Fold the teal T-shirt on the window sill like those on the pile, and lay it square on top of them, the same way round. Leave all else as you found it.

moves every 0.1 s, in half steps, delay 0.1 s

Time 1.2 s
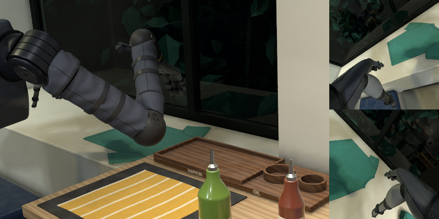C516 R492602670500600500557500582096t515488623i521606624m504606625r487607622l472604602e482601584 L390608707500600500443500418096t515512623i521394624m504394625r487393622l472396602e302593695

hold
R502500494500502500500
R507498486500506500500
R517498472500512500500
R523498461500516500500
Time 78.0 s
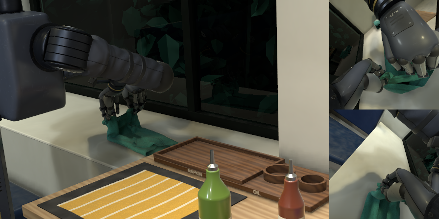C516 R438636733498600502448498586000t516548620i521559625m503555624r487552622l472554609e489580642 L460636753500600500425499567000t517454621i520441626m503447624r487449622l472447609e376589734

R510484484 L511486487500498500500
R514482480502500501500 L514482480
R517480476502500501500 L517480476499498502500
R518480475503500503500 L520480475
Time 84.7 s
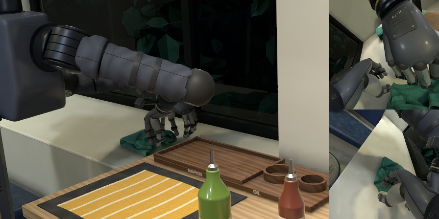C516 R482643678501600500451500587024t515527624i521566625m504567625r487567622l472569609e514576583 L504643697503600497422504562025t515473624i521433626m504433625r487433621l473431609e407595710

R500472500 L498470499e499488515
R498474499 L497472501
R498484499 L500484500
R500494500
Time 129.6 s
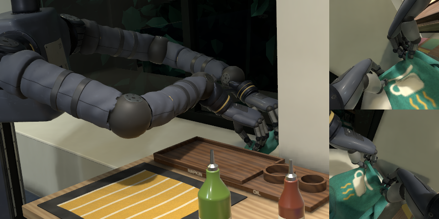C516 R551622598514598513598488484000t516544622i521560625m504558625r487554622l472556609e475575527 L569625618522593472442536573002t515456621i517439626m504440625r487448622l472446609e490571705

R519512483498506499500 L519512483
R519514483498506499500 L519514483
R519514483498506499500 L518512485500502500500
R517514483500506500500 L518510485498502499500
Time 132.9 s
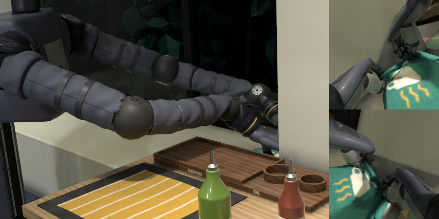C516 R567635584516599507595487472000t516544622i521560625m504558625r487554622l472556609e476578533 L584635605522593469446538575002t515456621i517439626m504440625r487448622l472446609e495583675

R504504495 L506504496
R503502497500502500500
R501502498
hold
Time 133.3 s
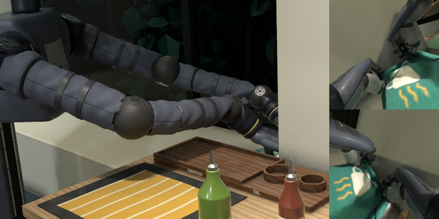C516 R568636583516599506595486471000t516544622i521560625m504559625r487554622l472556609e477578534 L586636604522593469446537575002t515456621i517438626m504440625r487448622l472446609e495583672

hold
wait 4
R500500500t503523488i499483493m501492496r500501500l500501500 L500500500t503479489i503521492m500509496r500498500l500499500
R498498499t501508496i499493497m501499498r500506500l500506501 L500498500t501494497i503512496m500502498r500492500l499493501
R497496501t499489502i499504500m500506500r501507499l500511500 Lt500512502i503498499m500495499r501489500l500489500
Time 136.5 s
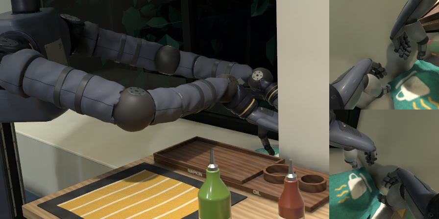C516 R566622584516599506595486472026t515526624i521567625m504568625r487568622l472570609e477573530 L586623604522593469446537575027t515475624i521432625m504432625r488431622l473429610e497576679

R478472509 L490470516
R475472510 L486472516501500503500
R474476512501498498500 L483478517
R472478513 L484480520502500501500
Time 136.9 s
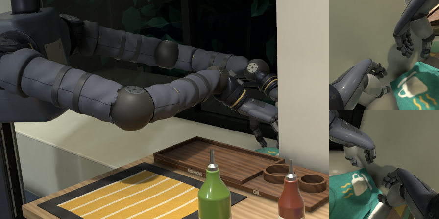C516 R561616586518598506595485472026t515526624i521567625m504568625r487568622l472570609e477571527 L583617608521593471445536575027t515475624i521432625m504432625r488431622l473429610e497572686

R470480512498498499500 L481482523502500501500
R469480514e501486492 L478482524501500503500
R467482515498500499500 L475484527503498503500
R462482516499500497500 L470484530e490474545
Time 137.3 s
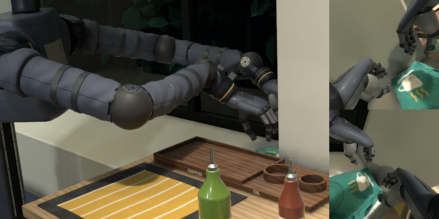C516 R554611589519598505595483474026t515526624i521567625m504568625r487568622l472570609e476570525 L579613613520594472445535576027t515475624i521432625m504432625r488431622l473429610e496569694

R460482517499500497500 L467484531501498503500
R458484516498500499500 L464486534503498503500
R457484518496498499500 L464488536503498503500
R456486520 L462490539503498503500
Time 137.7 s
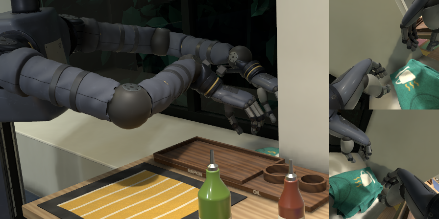C516 R545608592520598504595481474026t515526624i521567625m504568625r487568622l472570609e476569524 L572610620519595474443532575027t515475624i521432625m504432625r488431622l473429610e493564704

R454486521496500499500 L457492542505498504500
R451488523 L457492542505498504500
R460492517498500499500e504496506 L464494534503498503500
R472494513498500499500 L474496525503498503500
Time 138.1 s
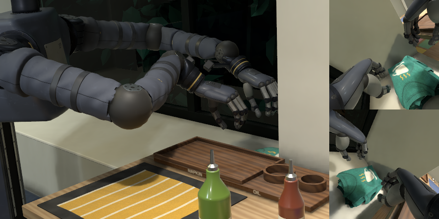C516 R535605597522598502595479475026t515526624i521567625m504568625r487568622l472570609e476569524 L563608629518596477441529575027t515475624i521432625m504432625r488431622l473429610e487561714

R485496505 L485498512
hold
L498502499500500500500
hold
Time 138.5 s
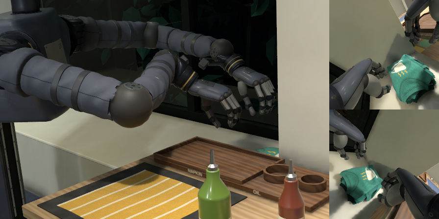C516 R533604598522597502594479475026t515526624i521567625m504568625r487568622l472570609e477569525 L560608631517596479440527575027t515475624i521432625m504432625r488431622l473429610e484560718

L500500500
R499502502
L501500498e503492497
Re498492499 L501502498e501486498
Re496488499 Le501484498
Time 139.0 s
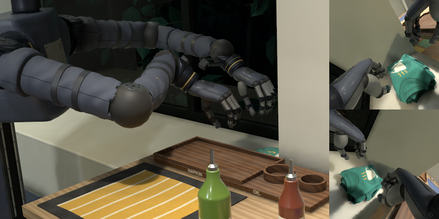C516 R533605598522598502595479475026t515526624i521567625m504568625r487568622l472570609e477569525 L560608631517596479440527575027t515475624i521432625m504432625r488431622l473429610e484560718

Re496486501 Le499482497
R500502500e494482500 Le499480496
Re494480500 Le499478496
Re494482500 Le499480496
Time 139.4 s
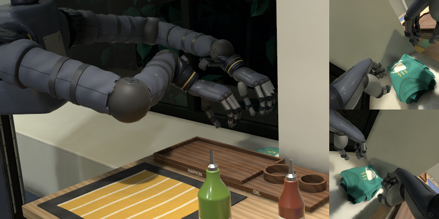C516 R533604598522598502594479475026t515526624i521567625m504568625r487568622l472570609e476565525 L560608631517596479440527575027t515475624i521432625m504432625r488431622l473429610e485556717

Re496484501 L499500502e499482496
R500498500e496484501 Le499484496
Re496490501 L500498500
hold
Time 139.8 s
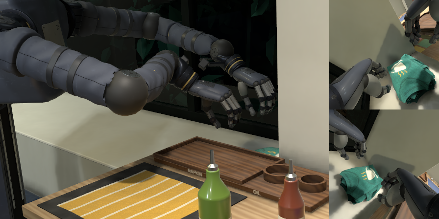C516 R533605598522598502594479475026t515526624i521567625m504568625r487568622l472570609e475562525 L560609631517596479440527575027t515475624i521432625m504432625r488431622l473429610e484552716

hold
hold
hold
L495508496499502502500t500503500i500496500m500496500r500497500l500497500
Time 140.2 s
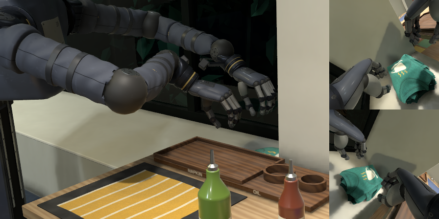C516 R533605598522598502594479475026t515526624i521567625m504568625r487568622l472570609e475561526 L560608631517596479440527575027t515475624i521432625m504432625r488431622l473429610e485551716

L490520492501504504500t500506500i500493500m500493500r500494500l500494500
L488534487502506507500i500494500
L485540484503506510500
L481542482503506510500
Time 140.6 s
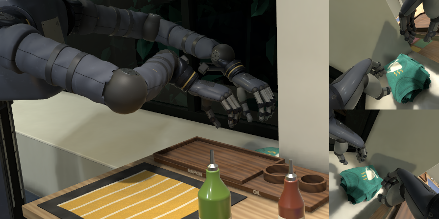C516 R533604598522598502594479475026t515526624i521567625m504568625r487568622l472570609e475561526 L558614629512597479441525577039t515480624i521426625m504426625r488425622l473424610e485553714

L479540482502504507500
L479536482502504505500
L480534480504504506500e508506484
L479532477e507502486
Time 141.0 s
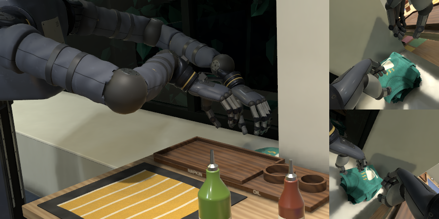C516 R533604598522598502594479475026t515526624i521567625m504568625r487568622l472570609e475561526 L553622625506598480443520579040t515481624i521426625m504425625r488425622l473424610e486557711

L479528477503500503500
L474528478
L474526478504498501500
L475524476504496499500
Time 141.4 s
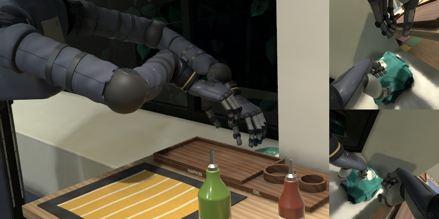C516 R533604598522598502594479475026t515526624i521567625m504568625r487568622l472570609e475561526 L548629620504598482442517580040t515481624i521426625m504425625r488425622l473424610e488558708

L474520473505496498500
L472520473506496496500
L473518475506494496500
L476512478506494496500
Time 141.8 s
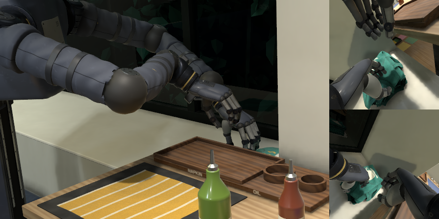C516 R533604598522598502594479475026t515526624i521567625m504568625r487568622l472570609e475561526 L543633615506599486440515579040t515481624i521426625m504425625r488425622l473424610e488561706

L483508483503494497500
L491504490
hold
hold
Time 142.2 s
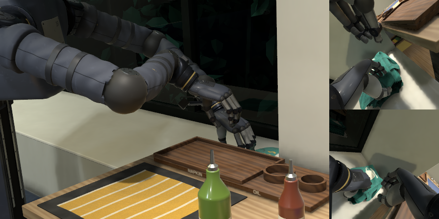C516 R533604598522598502594479475026t515526624i521567625m504568625r487568622l472570609e475561526 L540635612508599489438514577040t515481624i521426625m504425625r488425622l473424610e486566704

L500502500
L500510500
L500518500
L500522500
L500520500
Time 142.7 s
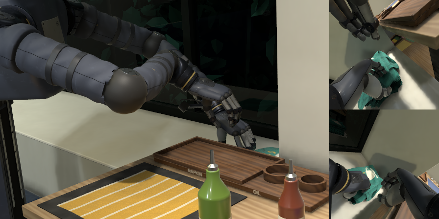C516 R533604598522598502594479475026t515526624i521567625m504568625r487568622l472570609e475561526 L540637612508599489438514577040t515481624i521426625m504425625r488425622l473424610e486567703

L498514499
L499510502
hold
L499508502502500501500
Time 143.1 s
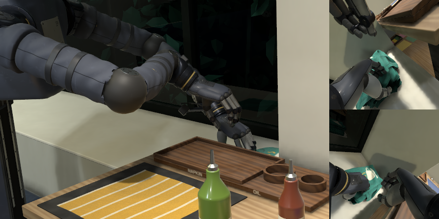C516 R533604598522597502594479475026t515526624i521567625m504568625r487568622l472570609e475561526 L540639611509599488438515577040t515481624i521426625m504426625r488425622l473424610e486569703

hold
Lm501500501
Li500500501
Lt500498500i500502501m500503501r500503500l500502500
Lt501492499i500502500m500501500r500505500l500505500
L500508500t500498500m500502500r500502500l500502500
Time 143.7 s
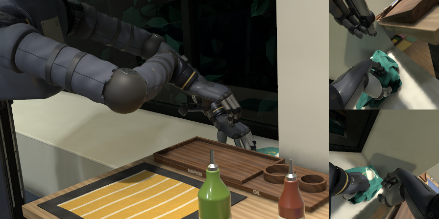C516 R533604598522598502594479475026t515526624i521567625m504568625r487568622l472570609e475561526 L540639611509599488438515577038t515480624i521427626m504427625r488426622l473425610e486569703

hold
Lt500500501i500503500m500504500r500501500l500501500
Lt501489498i500505499m500502499r500504500l500504500
Lt502476493i500512497m500506498
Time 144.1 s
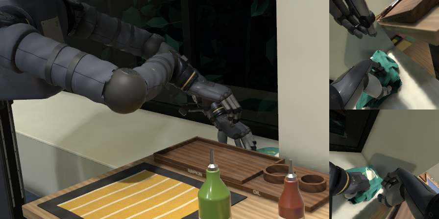C516 R533604598522598502594479475026t515526624i521567625m504568625r487568622l472570609e475561526 L540639611509599488438515577034t515477625i521428625m504428625r488429622l473427610e486569703

L499508502t503469489i500517496m500509498r500505500l500504500
Lt503474490l500503500
Li499511497m500507499r500504500l500504500
L499508504t500495499i499508498r500504500l500504500
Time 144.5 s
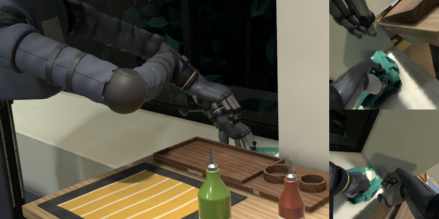C516 R533604598522598502594479475026t515526624i521567625m504568625r487568622l472570609e475561526 L540639611509599488438515577001t517453618i521438623m504435623r488434622l472432610e486569702

Lt499501501i500505499m500502500r500504500l500504500
Lt500503502i500505500m500501501r500504500l500504500
L499510502t499504503i500503500
L499510502t500501502i500504500m500501501l500502500
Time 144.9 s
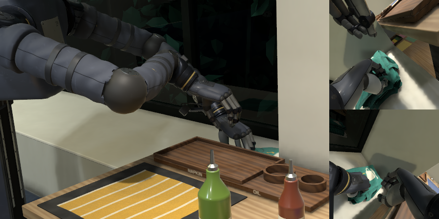C516 R533604598522598502594479475026t515526624i521567625m504568625r487568622l472570609e475561526 L540639611509599488438515577001t516455619i521439624m504438624r488439622l472437610e486569702

L499510502t501492497i500508498m500504500r500502500l500502500
Lt502486494i500510497m500505499r500503500l500502500
L499508502t502482491i499513495m500506498l500503500
L499508502t502481491i499514495m500506498
Lt503480489i499515494m501506498r500501500
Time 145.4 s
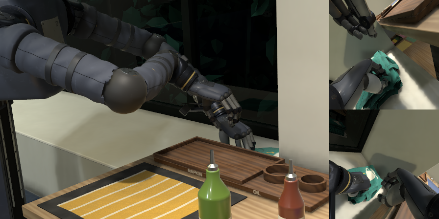C516 R533604598522598502594479475026t515526624i521567625m504568625r487568622l472570609e475561526 L541639610509599488438515577000t516455620i521441624m504441623r488442622l472440610e486569702

L501508503t503479489i499516494m501506498r500502500l500501500
Li499517494l500501500
L502508501t503479489m500506498
Lt503478488l500502500
Li500518493m500506498r500501500
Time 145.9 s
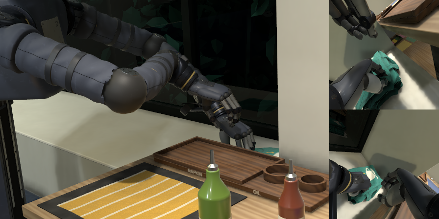C516 R533604598522597502594479475026t515526624i521567625m504568625r487568622l472570609e475561526 L541639610509599488438515577000t516455621i520441625m504443623r488444622l472442610e486568701

Lt503477488
Lr500501500
Lm500506498r500501500l500501500
Lt503476488i500518493
Lr500501500
Lt503476487m501507497
L499510502i499519493r500501499l500501500
Rt500496500i500504500m500504500r500505500l500504500
R503500497t500488500i500512500m500512500r500511500l500511500 L499506502r500501500
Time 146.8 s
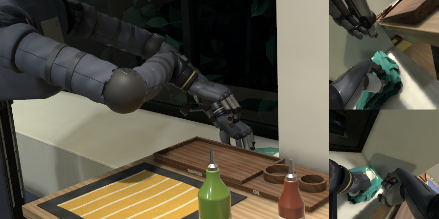C516 R533604598522597502594479475026t515526624i521567625m504568625r487568622l472570609e475561526 L541639610509599488438515577000t516455621i520441625m505444624r488447622l472445610e487568701

R505502493r500511500l500511500 L501502503501500503500t504475486i501519492
R508502490499500502500 L505494504501502504500i501520492m500507497
R508502490r500503500 L508486503498504506500r500501500
R509502488501502503500 L508480503498504506500t502478489i498518493m500506498
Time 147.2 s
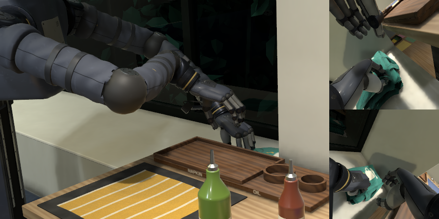C516 R534605597521598501595480475049t515515624i521579625m504579625r487579622l472581609e474561525 L541638610507599488439514578000t517454621i522442626m504445624r488447622l472445610e487567702

R509502486501504503500 L507478505497504508500t500486494i498514495m500504499l501501500
R509504488499504502500 L509480503497506508500t499493498i498510497m500502500
R510504491499504504500 L513480505495508507500t499492497i497511496r500501500
R510506491501504504500 L512482507494508511500l500501500
